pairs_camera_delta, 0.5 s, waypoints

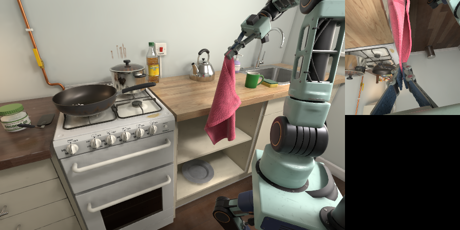R 243 -258 723, -68 73 5, 49 51 -71, 2. Camera 1287, 0 -88 -47

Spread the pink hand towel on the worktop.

position x=+94 y=+13 z=+56 rotation rx=-3.7 ry=+5.2 rz=+1.6 grip=-2
